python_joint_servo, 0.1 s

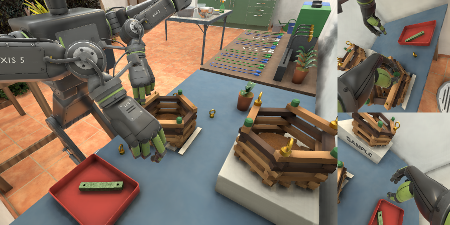R joints 115 44 -113 102 73 -62 64, 558 -189 161, 0 0 -100, 100 1 0, 33, tips 15 23 125, 24 71 125, 7 71 125, -10 40 66, -21 39 60. L joints 112 26 -105 125 69 -57 70, 382 -21 138, -2 0 -100, -77 64 1, 10, tips 15 -33 124, 24 -60 125, 6 -56 125, -10 -42 56, -22 -42 51. Torso joints 393. Base. Camera 758 -379 482, -45 64 -62, 83 56 -3
right.servo_j([2.004, 0.766, -1.971, 1.782, 1.276, -1.076, 1.112])
right.gripper.move(0.033)
right.move_thumb(0.015, 0.023, 0.125)
right.move_index(0.024, 0.071, 0.125)
right.move_middle(0.007, 0.071, 0.125)
right.move_ring(-0.010, 0.040, 0.066)
right.move_little(-0.021, 0.039, 0.060)
left.servo_j([1.958, 0.457, -1.833, 2.181, 1.204, -0.996, 1.217])
left.gripper.move(0.010)
left.move_thumb(0.015, -0.033, 0.124)
left.move_index(0.024, -0.060, 0.125)
left.move_middle(0.006, -0.056, 0.125)
left.move_ring(-0.010, -0.042, 0.056)
left.move_little(-0.022, -0.042, 0.051)
torso.move(0.393)
base.move(0.000, 0.000, 0.000)

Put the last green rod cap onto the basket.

right.move_thumb(0.015, 0.022, 0.124)
left.servo_j([1.948, 0.456, -1.838, 2.182, 1.189, -0.995, 1.224])
left.gripper.move(0.000)
left.move_thumb(0.016, -0.041, 0.122)
left.move_index(0.023, -0.054, 0.123)
left.move_middle(0.006, -0.052, 0.123)
left.move_little(-0.021, -0.041, 0.051)
